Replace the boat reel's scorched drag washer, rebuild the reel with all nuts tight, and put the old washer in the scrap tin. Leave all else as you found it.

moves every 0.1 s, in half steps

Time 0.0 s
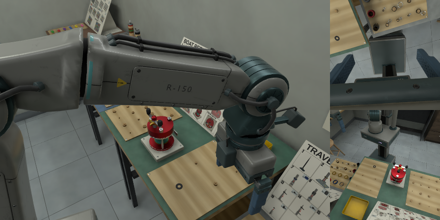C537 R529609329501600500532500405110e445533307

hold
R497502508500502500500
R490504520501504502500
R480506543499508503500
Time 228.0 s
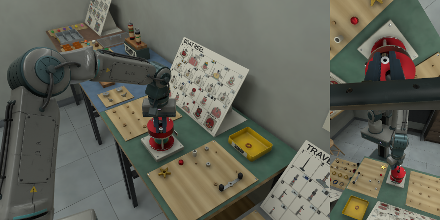C537 R488655423500600500400500507014e432561364

R502500499500456500514
R502494499500414500511
R501490502501392502500
R500494500501390502500
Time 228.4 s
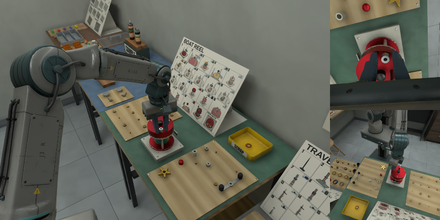C537 R488654423500600500412500452025e435559362

R500500500500388500500e523490489
R500500500500388500500
R498500501500388500500
R500500500501390502500
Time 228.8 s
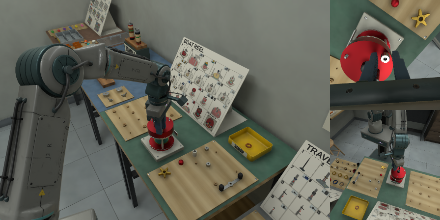C537 R488654423500600500473500404025e441557359

R501498497501390502500
R500498500501390502500
R500500500500388500500
R500500500500388500500
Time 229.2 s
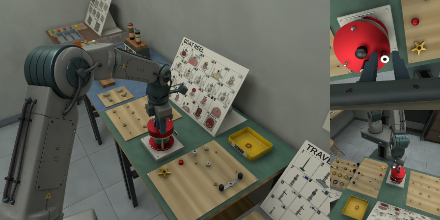C537 R488654423500600500549500413025e447555356

R499500498500390500500
R502500499501390502500
R500500500501390502500e522498490
R500500500501390502500
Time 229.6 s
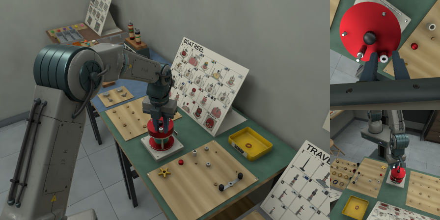C537 R488654423500600500596500472025e452554353

R497500499500390500500
R502500499500390500500
R502500499500388500500
R500500500501388502500
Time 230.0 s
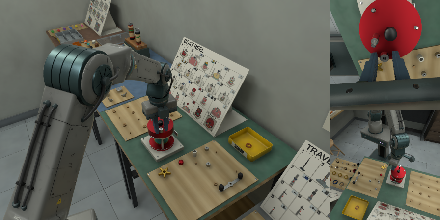C537 R488654423500600500587500549025e458554351

R500500500501390502500
R502498499501390502500
R500498500500390500500
R500500500500396500500
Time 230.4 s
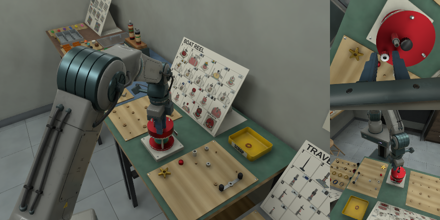C537 R488654423500600500528500596025e464555348

R500500500500432500500
hold
R499500498
hold
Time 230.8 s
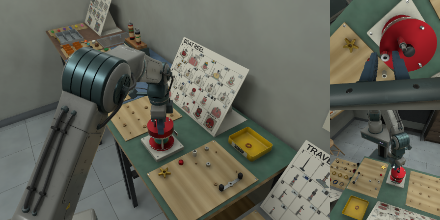C537 R488654422500600500508500600025e466555347

R500500500500500500475
R500500500
hold
hold
R499500498500508500500
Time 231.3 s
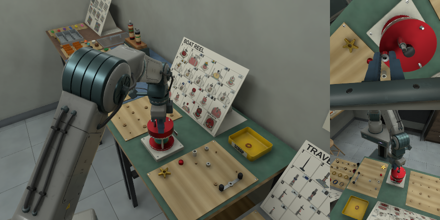C537 R488654423500600500507500600014e466555347

R499500498500544500500e483496506
R499498498500584500500
R499498498500606500500
R499498498500610500500
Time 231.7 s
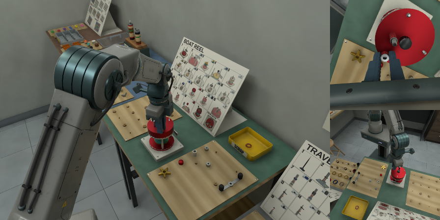C537 R488654422500600500553500585014e462555349

R499500498499610498500
R499500498499612498500
R499500498499612498500
R499500498500610500500
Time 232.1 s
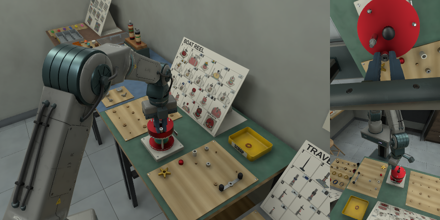C537 R488654422500600500598500522014e457554351

R500500500500610500500
R500500500497610499500e466502516
R500500500497612499500
R500500500499612498500
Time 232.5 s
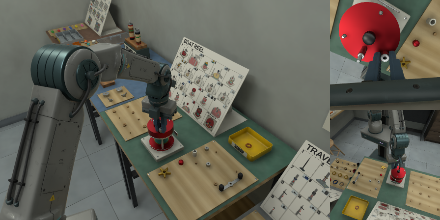C537 R488654422500600500585500447014e450554354

R500500500499610498500
R500500500499610498500
R500500500499610498500
R500500500499612498500
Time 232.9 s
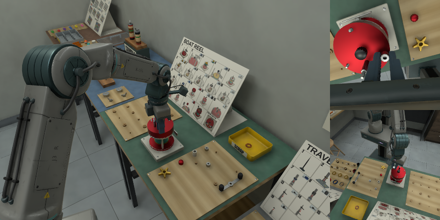C537 R487654423500600500522500403014e445555356

R500500500499612498500
R500500500499610498500
R500500500499610498500e467512520
R500500500497610499500
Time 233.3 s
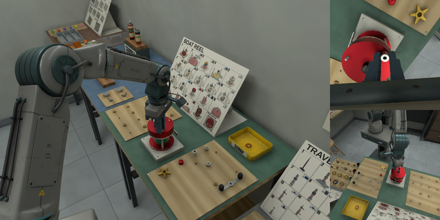C537 R487654423500600500447500415014e439557359

R502500499497612499500
R502500499499612498500
R502500499499610498500
R502498499499602498500
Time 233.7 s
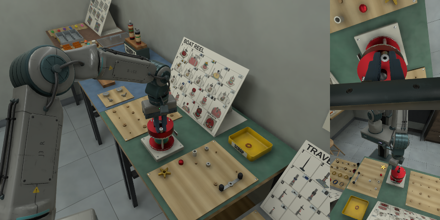C537 R488654423500600500402500478014e434559363

R500498500500566500500
R500498500500528500500
hold
hold
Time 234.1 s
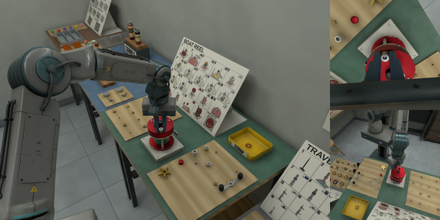C537 R488654423500600500400500508014e432561364

hold
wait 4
R499498498500456500515
R498498496500412500511e516490488
R500498496500390500500
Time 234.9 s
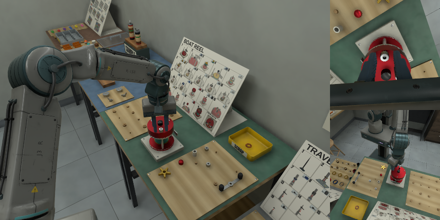C537 R487654423500600500402500479027e433559363

R501500497500390500500
R500500500501390502500
R500500500501390502500
R500500500501388502500
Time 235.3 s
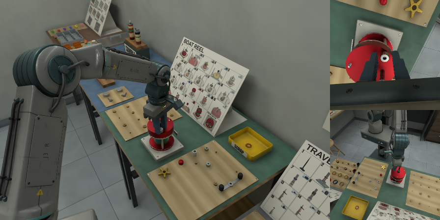C537 R488654423500600500446500416025e439557359

R500500500500388500500
R502498499500390500500
R500498500500390500500
R500500500501390502500
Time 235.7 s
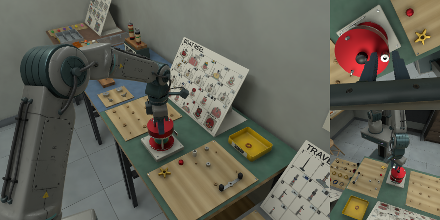C537 R488654423500600500521500402025e445555356

R500500500501390502500e522496490
R499500498501390502500
R497500499500388500500
R502500499500388500500
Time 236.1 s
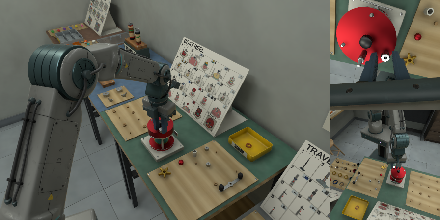C537 R487654423500600500584500446025e450554354

R502500499500390500500
R500500500501390502500
R500500500501390502500
R502498499500390500500
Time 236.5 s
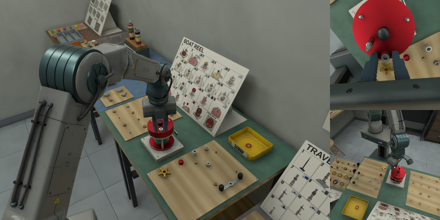C537 R488654423500600500598500521025e456554351

R500500500500388500500
R498500501501388502500
R500500500501390502500
R502498499500390500500e522502490
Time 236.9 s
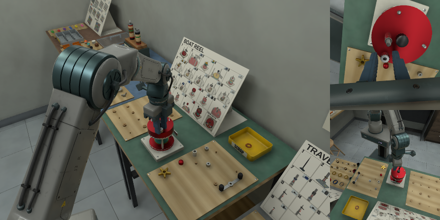C537 R488654423500600500554500584025e463555348

R499498498500390500500
R499500498501390502500
R502502499501390502500
R500500500501388502500
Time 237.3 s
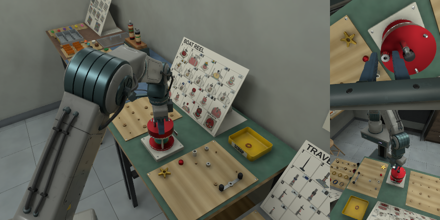C537 R488654422500600500479500598025e468556346

R498500501500396500500
R500500500500434500500
R502500499500474500500
R500500500
